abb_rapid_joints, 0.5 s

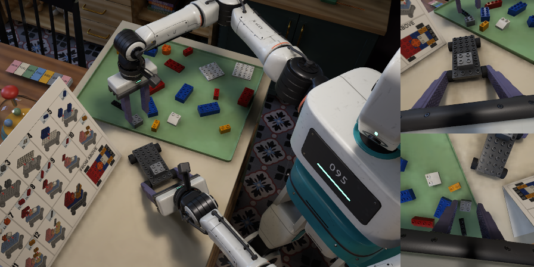R joints 104 96 -104 102 -90 91 -92, 340 -533 74, 0 2 -100, 99 14 0, 47. L joints 75 -12 -102 72 85 -28 -8, 372 -330 20, -1 -76 -64, -100 1 0, 89. Torso joints 352. Base. Camera 658 230 1110, -34 -48 -81, -85 52 5
T_ROB_R: MoveAbsJ [103.9,95.6,-103.5,101.7,-90.0,90.6,-91.7], vmax, fine, tool0;
T_ROB_R: g_MoveTo 47.0;
T_ROB_L: MoveAbsJ [75.3,-12.0,-102.1,72.0,85.1,-27.6,-8.2], vmax, fine, tool0;
T_ROB_L: g_MoveTo 89.4;
Set_torso [352.4];
Set_base [0.0,0.0,0.0];

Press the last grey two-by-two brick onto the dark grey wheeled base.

T_ROB_R: MoveAbsJ [108.3,96.2,-108.1,100.0,-92.1,90.5,-94.6], vmax, fine, tool0;
T_ROB_L: MoveAbsJ [75.1,-12.1,-102.2,71.8,85.2,-27.5,-8.4], vmax, fine, tool0;
T_ROB_L: g_MoveTo 79.7;
Set_torso [354.2];
Set_base [-0.2,0.0,0.0];
